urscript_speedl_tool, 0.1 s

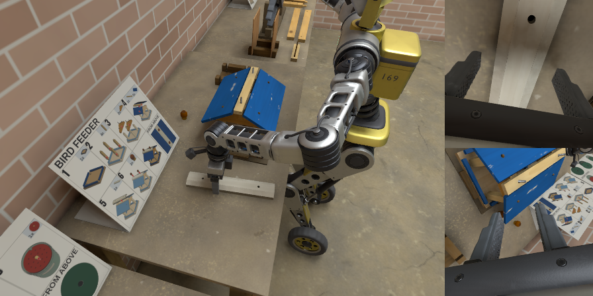R 173 430 1070, -26 71 -65, -26 -70 -66, 40. L -15 762 587, 0 100 0, 18 0 98, 88. Base. Camera 794, 0 72 69, 100 0 0

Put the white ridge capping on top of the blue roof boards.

speedl(in_tool([0.000, 0.000, 0.000, 0.00, 0.00, 0.00]), a=5) # right
rq_move(163) # right
speedl(in_tool([-0.005, 0.005, 0.048, 0.00, 0.00, 0.00]), a=5) # left
rq_move(50) # left
set_base([0.000, 0.000, 0.00])
